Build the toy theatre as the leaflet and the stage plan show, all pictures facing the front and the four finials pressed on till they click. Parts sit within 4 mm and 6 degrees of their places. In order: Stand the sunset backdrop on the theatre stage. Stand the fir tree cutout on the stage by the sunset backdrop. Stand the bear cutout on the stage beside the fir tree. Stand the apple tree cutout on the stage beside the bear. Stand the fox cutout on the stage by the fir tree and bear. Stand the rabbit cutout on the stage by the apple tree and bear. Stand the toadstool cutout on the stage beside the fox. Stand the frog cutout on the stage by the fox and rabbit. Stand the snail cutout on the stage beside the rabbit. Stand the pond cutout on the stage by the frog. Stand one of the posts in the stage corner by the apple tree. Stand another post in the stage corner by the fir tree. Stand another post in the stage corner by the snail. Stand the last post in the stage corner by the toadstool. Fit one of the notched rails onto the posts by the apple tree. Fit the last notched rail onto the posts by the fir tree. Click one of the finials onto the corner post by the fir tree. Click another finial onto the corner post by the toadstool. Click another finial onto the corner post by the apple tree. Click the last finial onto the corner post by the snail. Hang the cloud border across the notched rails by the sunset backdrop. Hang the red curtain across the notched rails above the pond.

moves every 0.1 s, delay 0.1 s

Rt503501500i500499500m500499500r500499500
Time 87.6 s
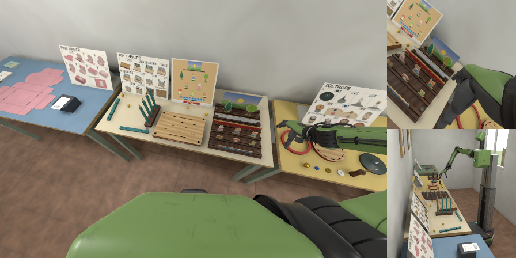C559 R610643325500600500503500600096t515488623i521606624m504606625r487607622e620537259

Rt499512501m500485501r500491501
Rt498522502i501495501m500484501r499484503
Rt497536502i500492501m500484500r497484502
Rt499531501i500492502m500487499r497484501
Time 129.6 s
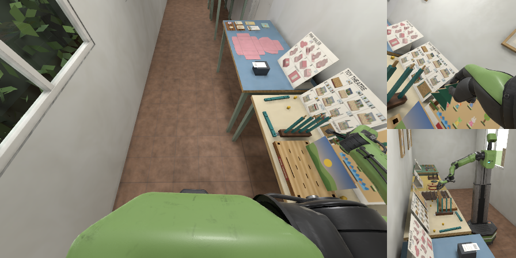C559 R680633319544588516575454547000t520560616i523572628m504565629r491533567e618579233

R463481525504502502500
R462494517502504504500
R473516502498507507500
R487533488495510508500
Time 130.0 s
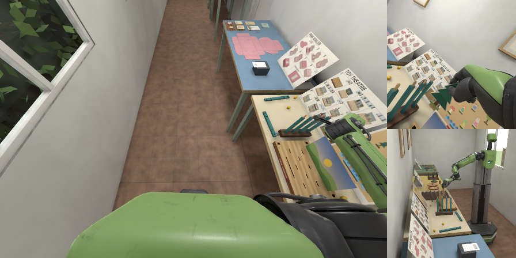C559 R665627328542589518578455542000t520560616i523572628m504565629r491533567e616584236

R496539481494510507500
R499532481494508505500
R499523486495506504500
R499515491496504503500
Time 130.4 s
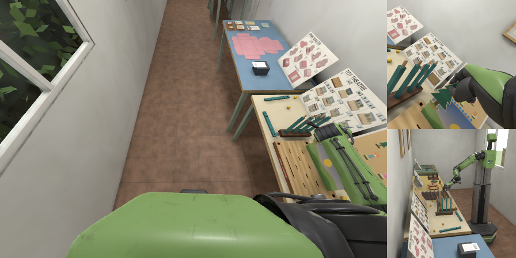C559 R663642321535594505587466535000t520560616i523572628m504565629r491533567e610593238

R499509495
R499505496499502501500
R499503497
hold
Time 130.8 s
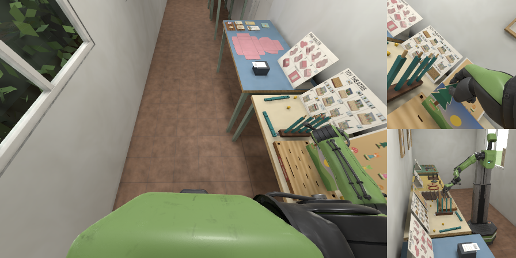C559 R662645319533594501589468532000t520560616i523572628m504565629r491533567e609595238

R500501499
R500500500
hold
hold
R499502500
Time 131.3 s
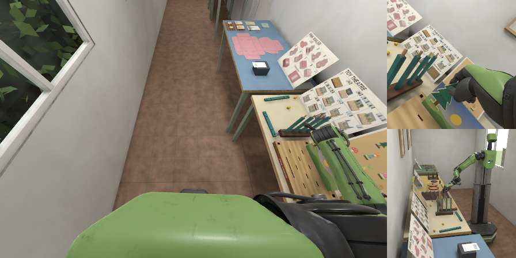C559 R662646318533594501589469532000t520560616i523572628m504565629r491533567e609595238

R499508500e500509501
R500517500e500518501
R500525500e499524501
R500528501e498526501
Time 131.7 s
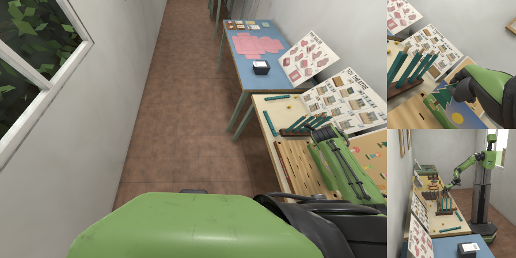C559 R662646318533594501589469532000t520560616i523572628m504565629r491533567e609596238

R500528501e498526501
R499524500e499524501
R499518500e501521500
R500510500e501513500
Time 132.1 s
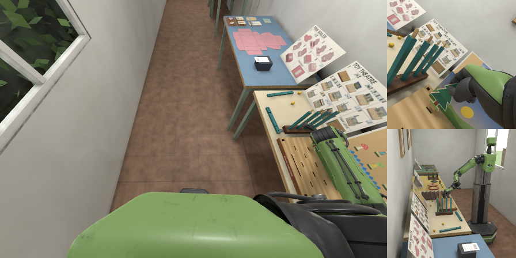C559 R662647318532595501589469532000t520560616i523572628m504565629r491533567e608596238

hold
hold
hold
hold
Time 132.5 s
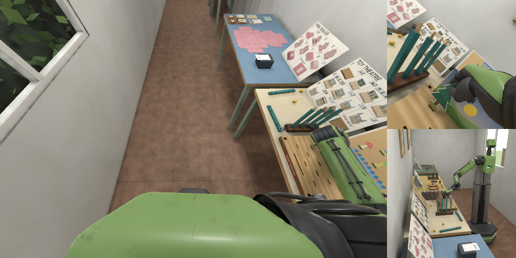C559 R662646318533594501589469532000t520560616i523572628m504565629r491533567e609595238

R499500499
R498500499
hold
R499500499
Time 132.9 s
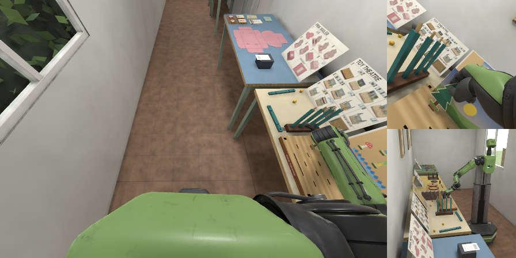C559 R662646318533594501589468532000t520560616i523572628m504565629r491533567e609595238

R500500499499500500500
R500500500
hold
hold
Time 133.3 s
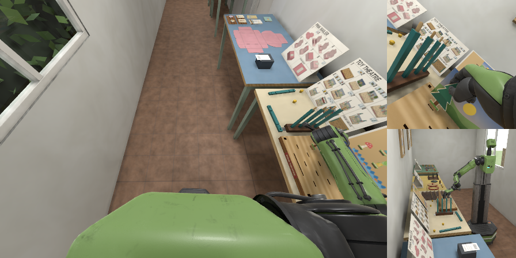C559 R662646318533594500589469532000t520560616i523572628m504565629r491533567e609595238

R500499500
hold
hold
R500500500
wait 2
R500501500
R500504500e500503499
R499505500e500505499
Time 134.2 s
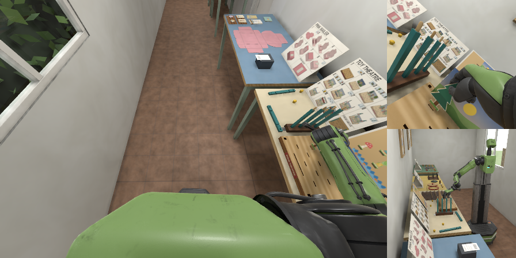C559 R662646318533594500589469532000t520560616i523572628m504565629r491533567e609595238

hold
R500500500
hold
hold
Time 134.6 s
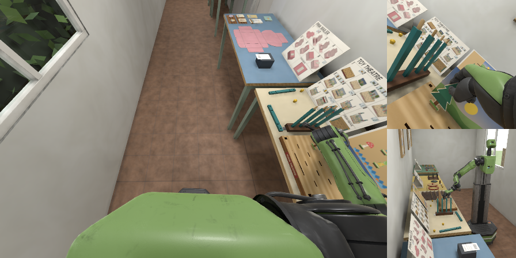C559 R662646318533594500589469532000t520560616i523572628m504565629r491533567e609595238

hold
R500502500
R500505500e500505500
R499507500e501508499
R499506500e501507499
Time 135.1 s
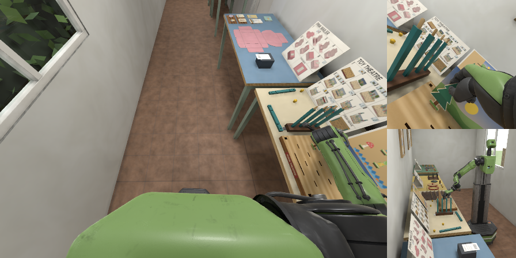C559 R662646318533594500589469532000t520560616i523572628m504565629r491533567e609596238

hold
hold
Rt499499500i500498500m500497499
Rt494476509i500505500m500509500
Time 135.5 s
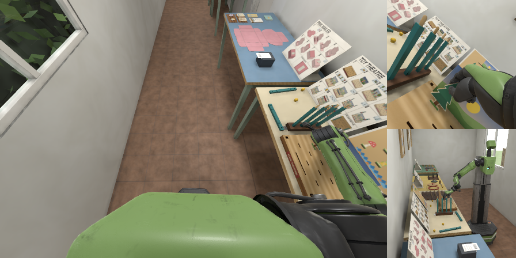C559 R662646318533594500589469532000t520560616i523573628m504565629r491533567e609595238

Rt492468511i500507500m500508500
Rt491468509i500509500m500508500
Rt498490502i499502499m500503499
Rt502508498i499500499m500501498
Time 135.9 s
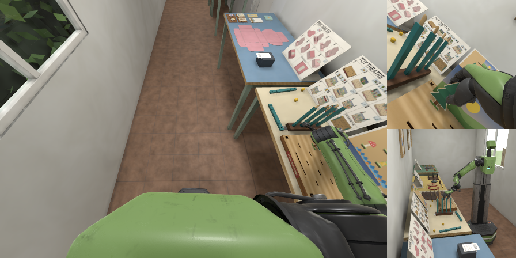C559 R662646318533594500589469532030t513532626i523579628m504573629r491533567e609595238

Rt504514497i499499499m500500498
Rt502511497i499499499m500500498
Rt501506498
Ri499499499
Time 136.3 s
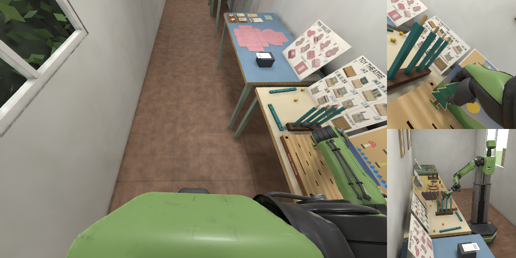C559 R662646318533594500589469532021t515540624i522579626m504574626r491533567e609595238

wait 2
R500499500
R500494500e500495500
R500486500e500487500
R500480500e500480500
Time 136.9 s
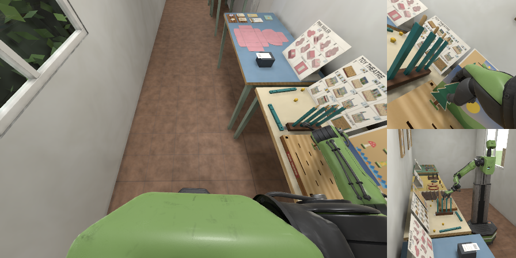C559 R662646318533594500589469532018t516543623i521578625m504574626r491533567e609595238

R500479499e500479499
R500484499e500484499
hold
hold
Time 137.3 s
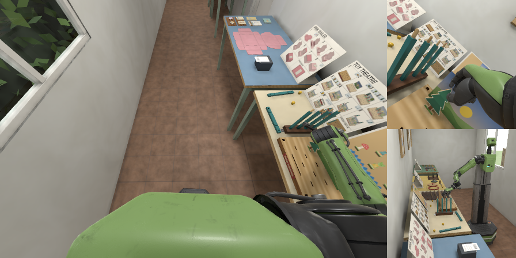C559 R662646318533594500589469532018t516543623i521578625m504574626r491533567e609595238

hold
hold
hold
R494492503502496498500
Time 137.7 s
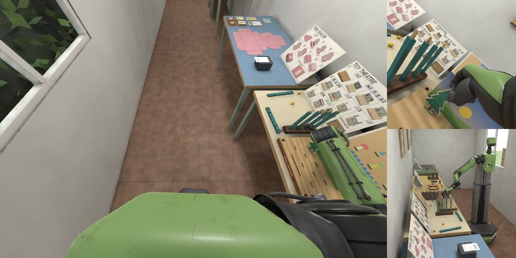C559 R662646318533594500589469532018t516543623i521578625m504574626r491533567e609595238

R489484506503492497500
R483476508503488495500
R479471509502486494500
R478473509502486494500
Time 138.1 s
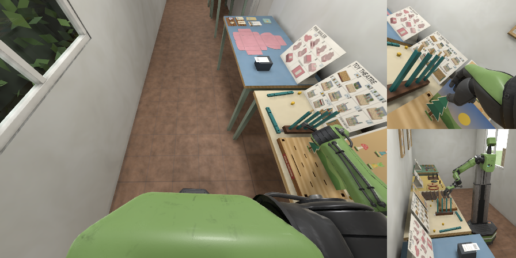C559 R657639321538592508583463542018t516543623i521578625m504574626r491533567e612591234

R480479508501487496500
R485486506500491497500
R490491504500494498500
R493495502500496499500
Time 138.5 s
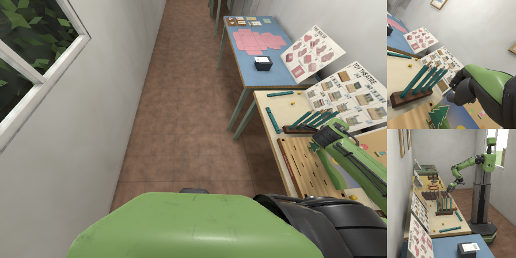C559 R650630324541590515573458554018t516543623i521578625m504574626r491533567e617580231

R496497501
R498498501500499500500
R499499501
hold
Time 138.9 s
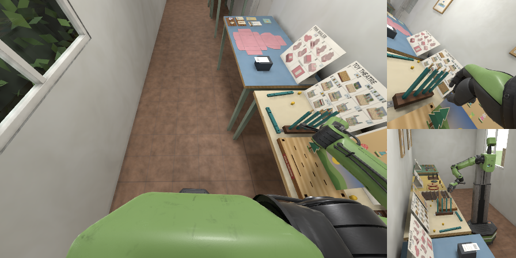C559 R649629324541589517570457556018t516543623i521578625m504574626r491533567e618577231

R499500500
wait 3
B500500494
B500500484
B500500471
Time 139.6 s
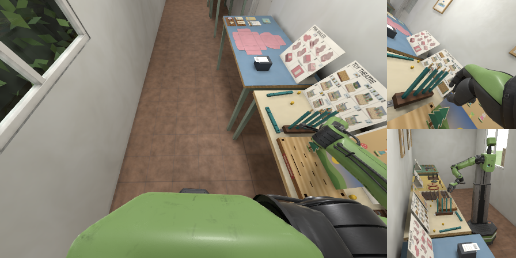C559 R649629324541590517570457556018t516543623i521578625m504574626r491533567e618577231

R501500499 B500500460
R501500498 B500500449
B500500440
R500499499 B500500432
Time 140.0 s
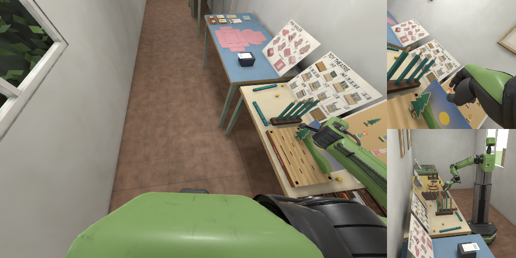C559 R649629324541590517571457556018t516543623i521578625m504574626r491533567e618577233

B500500426
B500500422
R500500499 B500500418
B500500418
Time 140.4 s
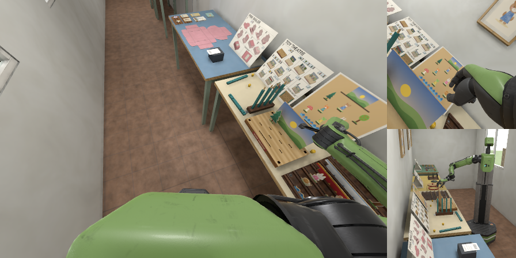C559 R649629324541589517570457556018t516543623i521578625m504574626r491533567e618576234

B500500418
B500500421
B500500425
B500500432
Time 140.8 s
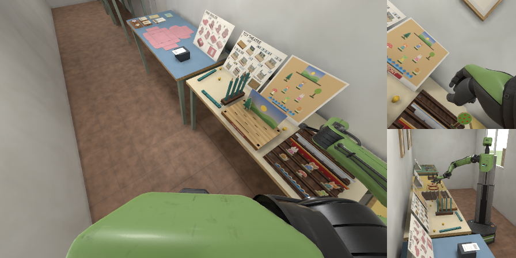C559 R649629324541590517570457556018t516543623i521578625m504574626r491533567e618576234

B500500439
B500500448
R499499501 B500500459
B500500470
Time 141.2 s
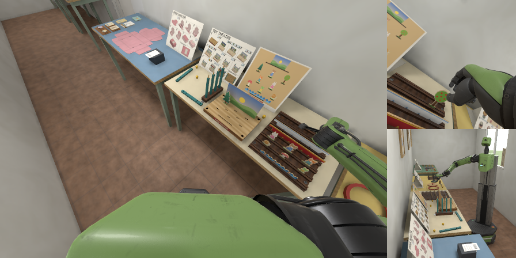C559 R649629324541589517570457556018t516543623i521578625m504574626r491533567e618576233

B500500482
R499499501
R499499502
hold
